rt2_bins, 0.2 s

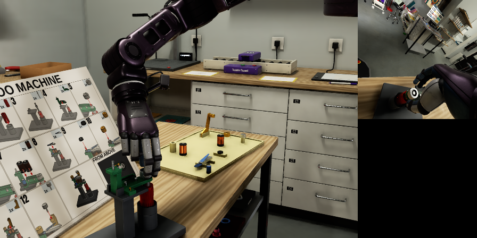R 450 28 134, 0 -1 -100, -28 96 -1, 35, tips 13 16 104, 20 63 105, 5 63 105, -8 34 55, -18 33 49. Base. Camera 435 683 402, -6 -96 -27, -100 7 0

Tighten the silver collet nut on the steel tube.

0 129 129 124 128 128 187 167 128 132 128 128 124 128 128 124 128 128 128 128 128 128 128 128 128 128
